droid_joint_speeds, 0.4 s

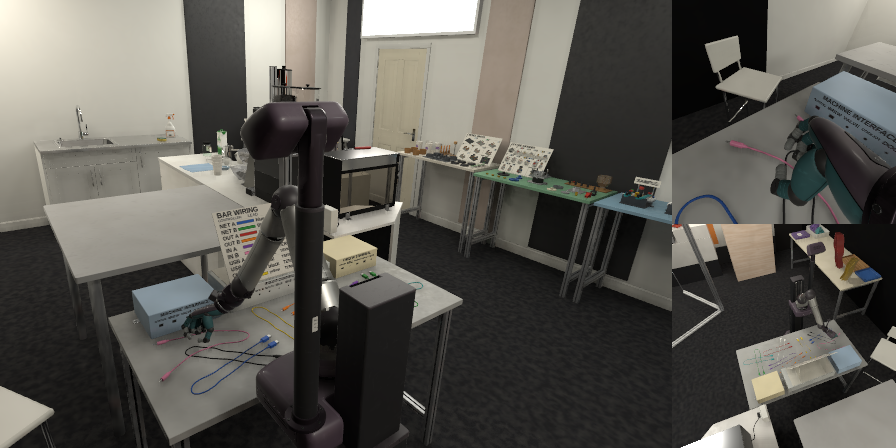R joints 8 44 17 110 -91 -26 80, 504 194 70, -22 41 -88, 88 48 1, 13, tips 17 27 107, 17 66 108, 7 43 74, -10 40 66, -21 39 59. Torso joints 705. Base. Camera -643 564 901, 73 -59 -34, -61 -79 4

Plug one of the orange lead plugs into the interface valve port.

[0.25, -0.04, -0.32, -0.14, -0.43, -0.39, 0.27, 0.87, 0.000, 0.000, 0.000, 0.000, 0.000, 0.000, 0.000, 0.000, 0.000, 0.000, 0.000, 0.000, 0.000, 0.000, 0.000, 0.000, 0.000, 0.000, 0.000]
